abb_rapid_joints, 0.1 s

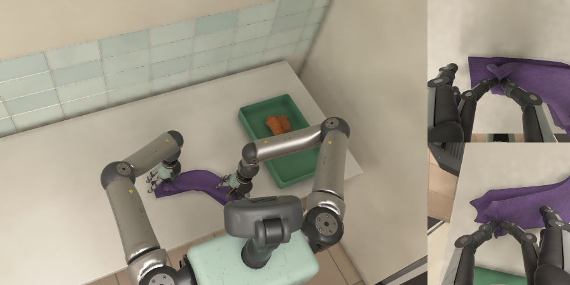R joints 96 43 -123 120 -61 -12 133, 418 -210 842, 2 2 -100, 87 50 3, 0, tips 0 -11 145, 23 78 145, 0 6 146, -23 86 142. L joints 91 6 -116 74 -65 7 -114, 569 30 843, 0 0 -100, -6 -100 0, 0, tips 0 10 145, 23 -78 145, 0 -7 147, -23 -83 143. Torso joints 761. Base. Camera -151 322 2364, 46 -30 -84, -39 -92 11
T_ROB_R: MoveAbsJ [95.8,43.2,-122.9,120.1,-61.2,-11.6,132.9], vmax, fine, tool0;
T_ROB_R: g_MoveTo 0.0;
T_ROB_R: Set_thumb [0.0,-10.7,145.0];
T_ROB_R: Set_index [23.0,78.0,144.9];
T_ROB_R: Set_middle [0.0,6.1,146.0];
T_ROB_R: Set_ring [-23.0,85.8,142.0];
T_ROB_L: MoveAbsJ [90.8,6.5,-115.9,73.8,-65.3,7.4,-114.4], vmax, fine, tool0;
T_ROB_L: g_MoveTo 0.0;
T_ROB_L: Set_thumb [0.0,10.2,145.0];
T_ROB_L: Set_index [23.0,-78.3,144.9];
T_ROB_L: Set_middle [0.0,-6.7,146.8];
T_ROB_L: Set_ring [-23.0,-83.4,143.4];
Set_torso [761.3];
Set_base [0.0,0.0,0.0];

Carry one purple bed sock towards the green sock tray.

T_ROB_R: MoveAbsJ [93.3,41.9,-123.2,119.4,-59.8,-13.7,133.2], vmax, fine, tool0;
T_ROB_R: Set_thumb [0.0,18.8,127.1];
T_ROB_R: Set_index [23.0,78.1,144.8];
T_ROB_R: Set_middle [0.0,-32.7,116.7];
T_ROB_R: Set_ring [-23.0,86.1,141.8];
T_ROB_L: MoveAbsJ [89.4,7.5,-116.6,74.7,-64.0,5.9,-114.4], vmax, fine, tool0;
T_ROB_L: Set_thumb [0.0,-17.7,127.4];
T_ROB_L: Set_index [23.0,-77.9,145.0];
T_ROB_L: Set_middle [0.0,35.3,115.3];
T_ROB_L: Set_ring [-23.0,-88.3,139.8];
Set_torso [762.7];
Set_base [0.1,0.2,0.0];
